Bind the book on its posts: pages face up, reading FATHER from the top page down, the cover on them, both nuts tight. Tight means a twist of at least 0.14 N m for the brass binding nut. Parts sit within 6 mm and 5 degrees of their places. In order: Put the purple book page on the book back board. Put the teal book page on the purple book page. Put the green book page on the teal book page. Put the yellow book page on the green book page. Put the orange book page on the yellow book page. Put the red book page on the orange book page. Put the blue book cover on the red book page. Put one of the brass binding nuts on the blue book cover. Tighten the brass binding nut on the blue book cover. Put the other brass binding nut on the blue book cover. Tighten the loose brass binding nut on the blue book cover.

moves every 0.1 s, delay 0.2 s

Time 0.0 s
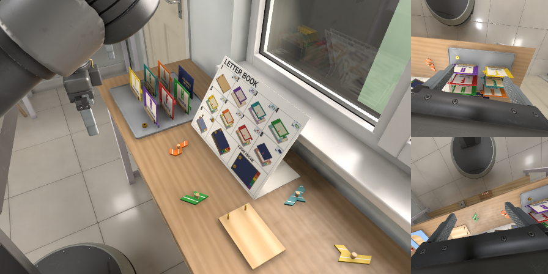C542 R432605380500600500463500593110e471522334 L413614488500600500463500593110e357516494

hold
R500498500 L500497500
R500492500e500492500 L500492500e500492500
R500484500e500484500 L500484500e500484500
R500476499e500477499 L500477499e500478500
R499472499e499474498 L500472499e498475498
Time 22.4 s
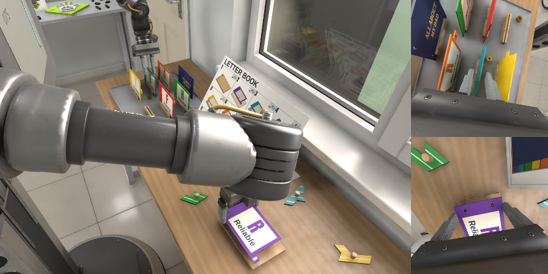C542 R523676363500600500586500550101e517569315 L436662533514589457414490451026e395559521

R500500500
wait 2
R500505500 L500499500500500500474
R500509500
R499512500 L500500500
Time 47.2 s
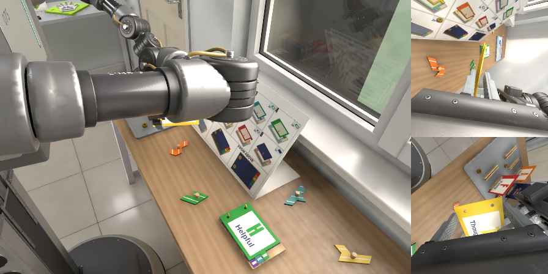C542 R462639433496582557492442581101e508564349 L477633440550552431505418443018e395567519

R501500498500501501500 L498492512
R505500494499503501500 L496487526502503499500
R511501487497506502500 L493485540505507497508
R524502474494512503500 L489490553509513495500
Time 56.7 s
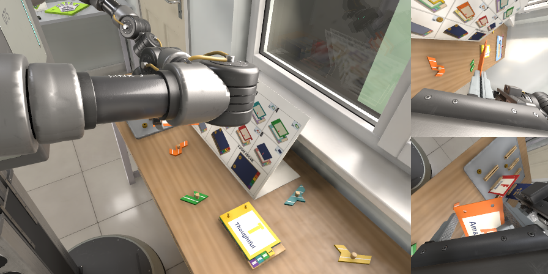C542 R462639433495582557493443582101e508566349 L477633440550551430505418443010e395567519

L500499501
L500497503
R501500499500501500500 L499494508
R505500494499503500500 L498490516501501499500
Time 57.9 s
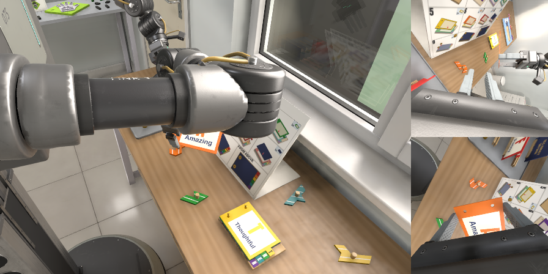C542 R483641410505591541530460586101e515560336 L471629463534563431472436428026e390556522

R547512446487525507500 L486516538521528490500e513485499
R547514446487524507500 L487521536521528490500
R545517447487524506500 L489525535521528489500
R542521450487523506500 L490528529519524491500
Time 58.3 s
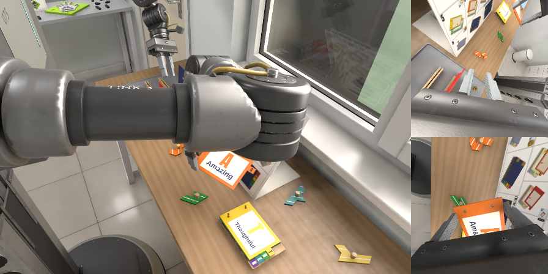C542 R502646388506597521562480576101e519557321 L465634479520578441437464431026e393551522

R538524455488521506500 L492530523515519493500
R529525465491516504500 L494530515510512496500
R520523476495510502500 L497526509505506498500
R511517487 L499519505502502499500
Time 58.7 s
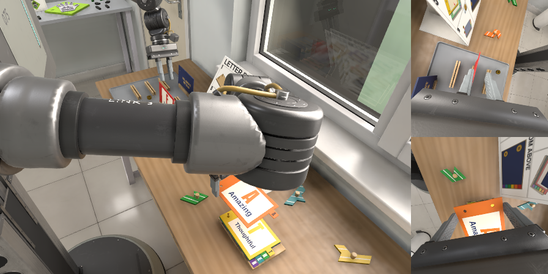C542 R519654369501600503583498555101e520559312 L461645490514588455415487449026e397550521

R506510493499501500500 L499513503
R502504498
L499502500
hold
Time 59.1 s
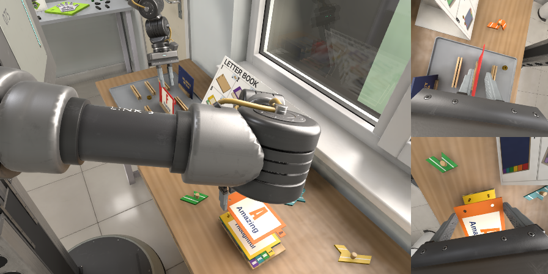C542 R523661363500600500587500550101e519562310 L461652492513589457413489451026e400553521

hold
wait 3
R500506500 L500502500
R500513500 L500505500
R499521500 L499509499
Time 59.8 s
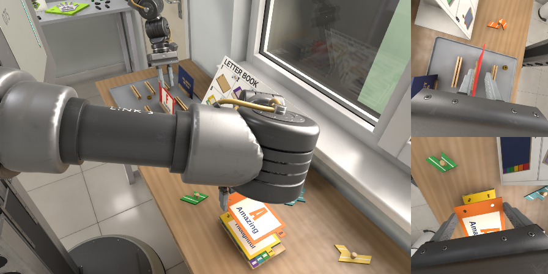C542 R523661364500600500586500550101e519563310 L461652492514589457414489451026e400553521

R500525500501500501500 L499511499
R500525499 L498513499
R500521499 L498512500
R499516500 L499512500
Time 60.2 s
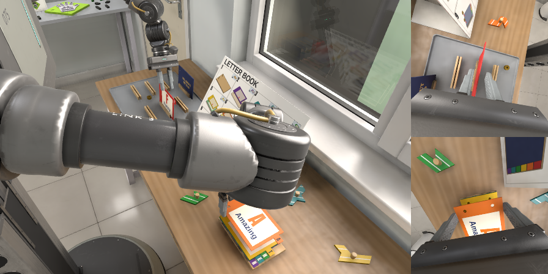C542 R523670364499600500586501550101e518568312 L460656491513589457414489451026e400555520

R500512500 L499511499
R500508500 L499508499
R500505500 L499504500
hold
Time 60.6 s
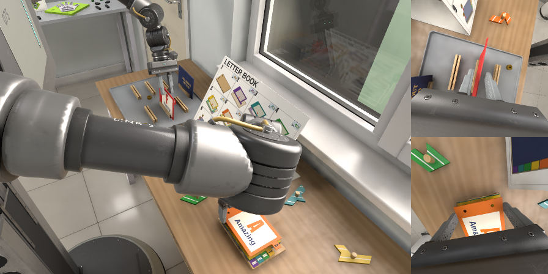C542 R523676364499600501586501550101e517572313 L460661491513589457414489451026e402558520

R500501500
hold
hold
hold
R500504500 L500500500500500500474
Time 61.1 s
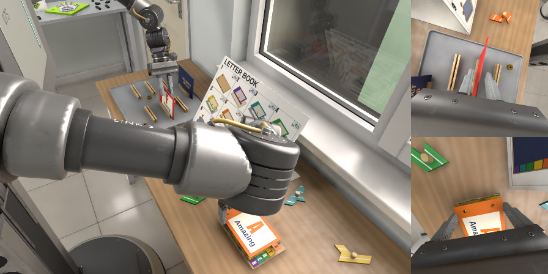C542 R523677364499600501586501550101e516573313 L460662491514589457414489451026e402558519

R500507500500500500514
hold
R500502500
hold
R499499499 L500499499
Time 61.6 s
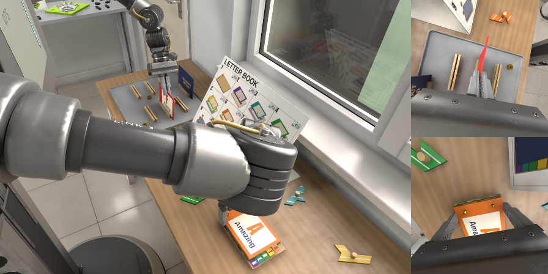C542 R523679364499600501586501550107e516574314 L460662491514589457414489451002e402558519

R499494500 L500496499
R500485500 L501491500
R500472501 L502480501
R498459503502497499500 L502469501
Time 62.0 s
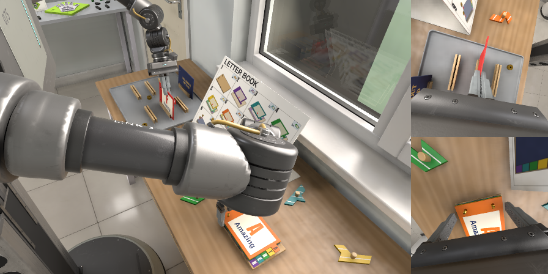C542 R523678364499600501586501550110e516574313 L460661491514589457414490451001e402558520

R490452511505491497500 L504456501
R482449519508484495500 L505448500499498500500
R472453532511479494500e505471499 L507447492494493502500e489477504
R464459541513475493500e503479507 L507454482489486506500
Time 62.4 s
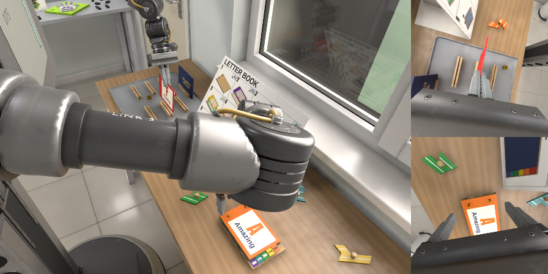C542 R522664365501600504584497555110e519565309 L461650492514589457414489451001e399553521

R457466548513473493500e501487516 L510468467483478510500
R454471550513473493500e499495522 L513483455478471512500
R452475553514473493500e498497527 L515494447475468513500
R451479552514474493500 L515500445474467513500
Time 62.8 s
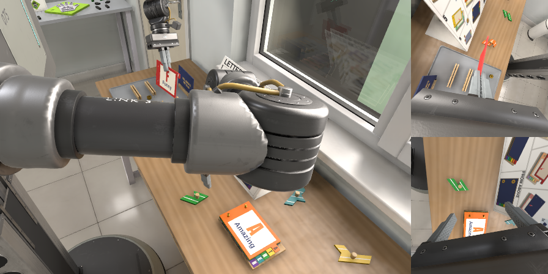C542 R506645383506597524556476579110e520556314 L465631482517582446429472435001e394547522

R450481553514474493500 L515503445474466513500
R449483552514474493500 L515505446475467512500
R451485551514475493500 L516505449476469511500
R453488547512479494500 L515506454479472510500
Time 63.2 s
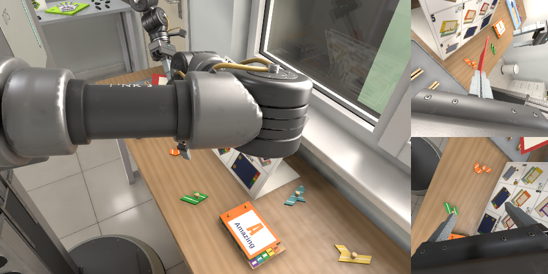C542 R488637402504591542526458587110e519556324 L470631463530567432465442427001e393555521

R460492540508486496500 L511505464485480507500
R467495533504492498500 L508503473491488504500
R478497522502496500500 L505502484496494501500
R487499513 L502502490
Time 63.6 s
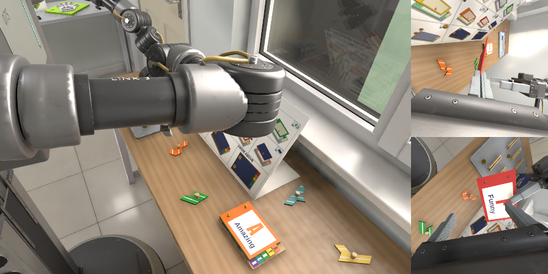C542 R469632421497583556497444583110e514560338 L476633445547553430501420440001e393565520

R495500505 L501501496
hold
R500499500
hold
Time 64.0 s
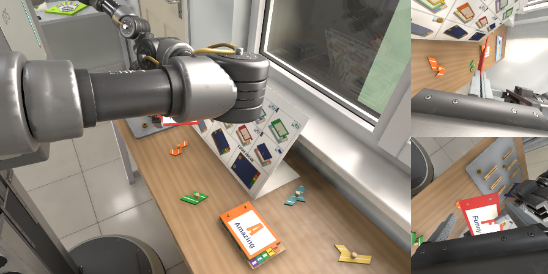C542 R463632428495582557493443582110e511561345 L477633440550551430504418443001e394568519

hold
hold
R500500499
hold
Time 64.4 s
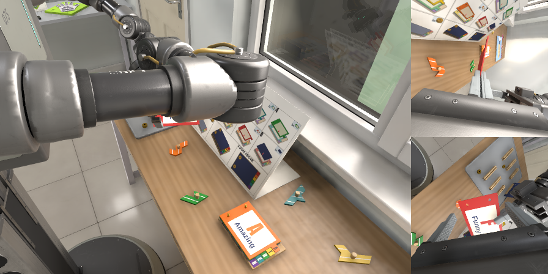C542 R463632428495582557494443582110e511561345 L477633440550551430504418443001e394568519

hold
hold
R500505503500500499500
R500511507
R499515509500500499500
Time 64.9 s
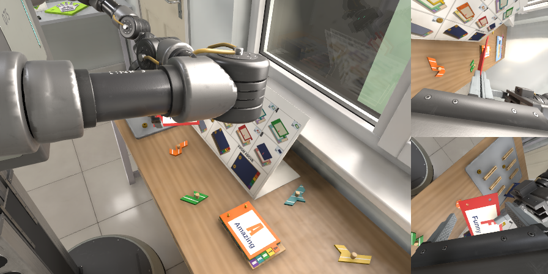C542 R463632428495582557494443582110e511561345 L477633440550551431504418443001e394568519

R499514510
R499512508
R500508506501500499485
R500504502
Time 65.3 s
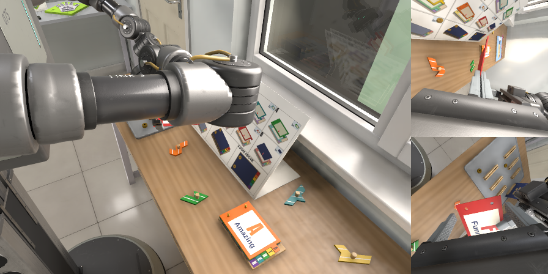C542 R463637431496582557493443582110e509565347 L477633440550551431504418443001e394568519

hold
hold
hold
hold
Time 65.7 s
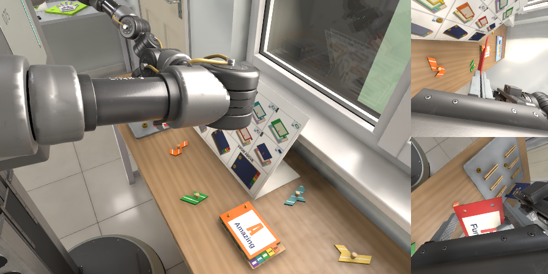C542 R463639432497581558492442581101e508567348 L477633440550551431504418443001e394568519

L500500500500500500517
R500500500500500500490
hold
hold
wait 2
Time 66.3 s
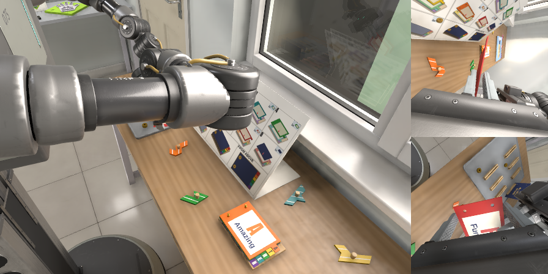C542 R463639432497582558492442581101e508567348 L477633440550551431504418443018e394568519

L500499500
L500496504e500493502
R500500499 L499492510500501500500
R504500494498503501500 L498488522502502500500
R511501487497506502500 L498486534504505498508
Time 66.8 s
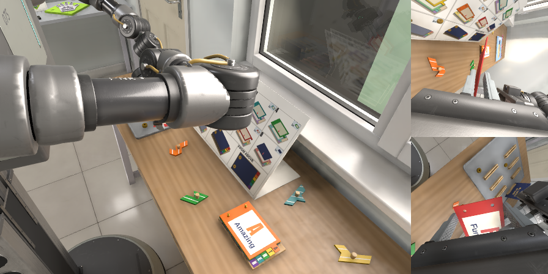C542 R463639432497582558492442581101e508567348 L477632442550551430504418443018e394566519

R524502474494512504500 L499489546508512495500
R536503461491518505500 L500494555513518493500
R545504451488522506500 L502500560517522492500
R548506447487524507500 L502503562518524491500
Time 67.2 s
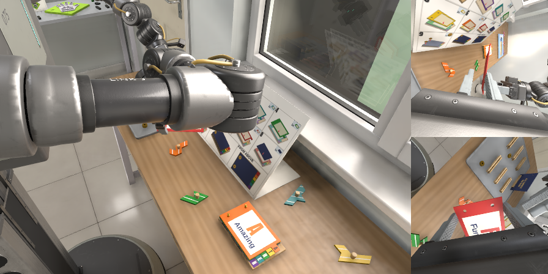C542 R469640425500585553505447585101e510566345 L476628457545555429494423436026e390561521

R548508446487525507500 L502505563519525491500e527480499
R548509446486525507500 L501507564519525491500e533478497
R548510445486525507500 L502510565520525490500
R547512445486525507500 L502513565520526490500
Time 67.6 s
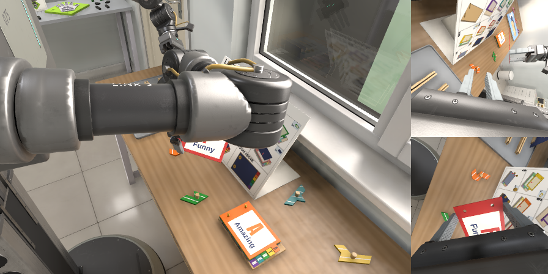C542 R488642404506593537538464585101e516561332 L477629482530567432463443427026e396553521

R546515446487525507500e506492471 L502517564520526491500
R545517447487525507500e504496474 L503520563520525491500
R543520449487524506500 L502526559519524491500
R538524454488521506500 L502531552517521492500
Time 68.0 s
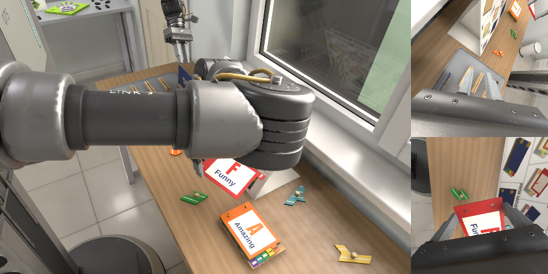C542 R507647382506599516568484571101e519558319 L477635508519580443432469434026e411547518

R529525465492515504500 L501534539512515494500
R519522477495509502500 L502533526507509497500
R511517487498505500500 L501526515504504499500
R505510494499502500500 L500517507
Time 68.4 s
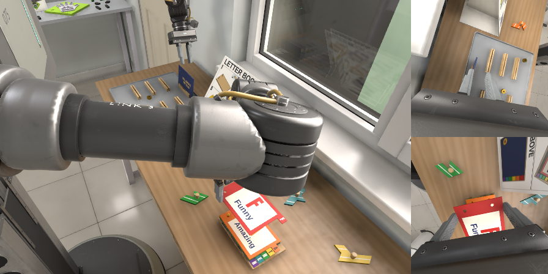C542 R522658365500600501586500551101e519561311 L478648527514588456414489450026e428554510

R502505497 L499509502
hold
hold
hold
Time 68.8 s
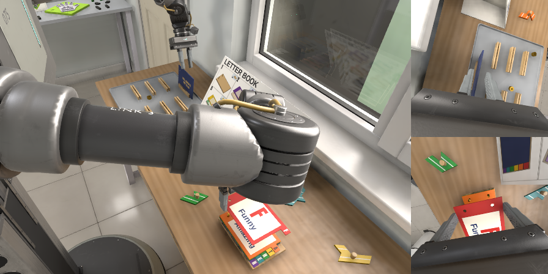C542 R523661363500600500587500550101e519563310 L478652529514589457414489450026e430559508

hold
hold
L500499500
hold
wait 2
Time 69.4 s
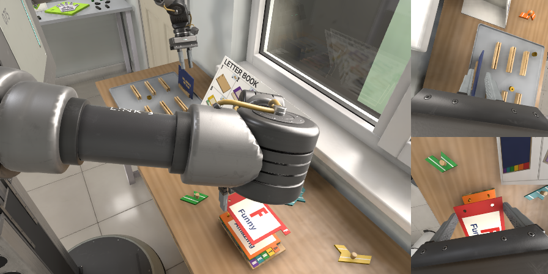C542 R523661363500600500587500550101e519563310 L478652529514589457414490450026e430559508

R500506500 L500503500
R500512500 L500506500
R500521500500500499500 L499509500
R500524500 L499511499
R500525499 L498513499
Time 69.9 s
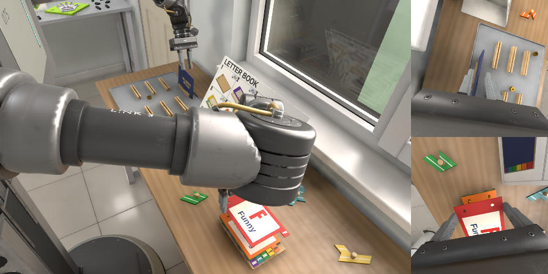C542 R523664363500600500587500550101e519565311 L478654529514589457414490451026e430560508

R500521500 L499513499500501499500
R500517500 L499512500
R500512500 L499511500500500500500
R500508500 L499508499
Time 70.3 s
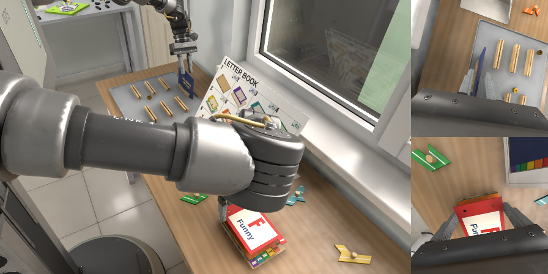C542 R523674363501600500587500550101e517571312 L478659529514589457413490451026e431564507

R500505500 L499504499
L500501500
hold
hold
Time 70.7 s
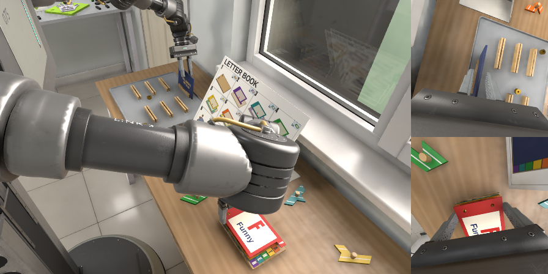C542 R523677363501600500587499550101e516573313 L477662529514589457413490451026e431568505

hold
R500503500 L500500500500500500474
R500506500500500500514
hold
hold
